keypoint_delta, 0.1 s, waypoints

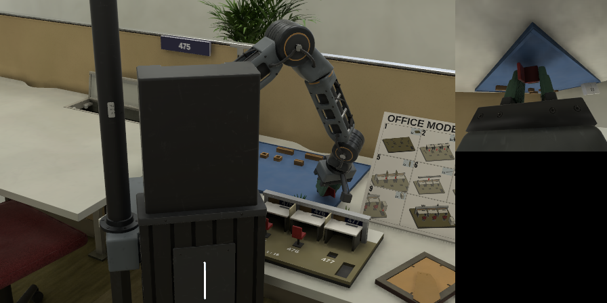R 284 769 1558, -18 87 45, -93 0 -36, 28. Base. Camera 812, 0 39 92, 100 0 0

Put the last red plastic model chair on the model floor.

R501501500472499491524499510 B500500500
